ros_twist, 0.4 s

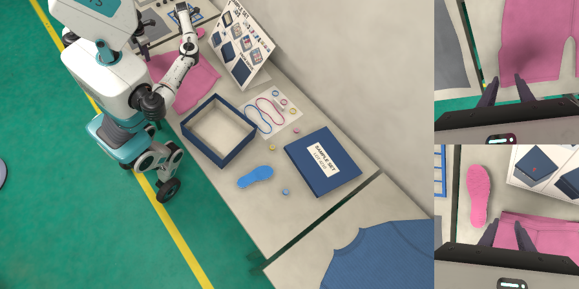R 577 70 49, 14 -3 -99, -25 -97 0, 45. L 350 215 48, 0 0 -100, -25 -97 0, 45. Base. Camera -246 -801 1214, 34 27 -90, 65 -76 1

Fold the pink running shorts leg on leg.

right_twist: {linear: {x: -0.004, y: -0.014, z: -0.038}, angular: {x: 0.00, y: 0.01, z: 0.00}}
right_gripper: {position: 0.045}
left_twist: {linear: {x: 0.000, y: -0.007, z: -0.034}, angular: {x: 0.00, y: 0.00, z: 0.00}}
left_gripper: {position: 0.045}
cmd_vel: {linear: {x: 0.000, y: 0.000}, angular: {z: 0.000}}
